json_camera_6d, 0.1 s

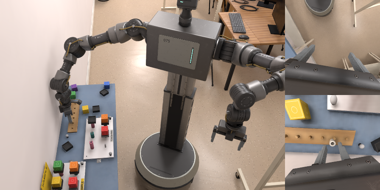R -473 148 1710, -1 72 69, 37 65 -67, 36. L 380 219 1201, -2 72 70, 93 27 -26, 110. Base. Camera 1359, 2 -72 -70
{"right": {"position": [-0.473, 0.148, 1.710], "rotation": [0.930, -0.245, 0.275, 0.368, 0.648, -0.667], "gripper": 0.036}, "left": {"position": [0.380, 0.219, 1.201], "rotation": [0.378, -0.640, 0.669, 0.926, 0.274, -0.261], "gripper": 0.110}, "base": [0.000, 0.000, 0.000]}

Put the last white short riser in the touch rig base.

{"right": {"position": [-0.472, 0.150, 1.712], "rotation": [0.929, -0.245, 0.276, 0.369, 0.648, -0.666], "gripper": 0.036}, "left": {"position": [0.380, 0.219, 1.202], "rotation": [0.378, -0.640, 0.669, 0.926, 0.274, -0.261], "gripper": 0.110}, "base": [0.000, 0.000, 0.000]}
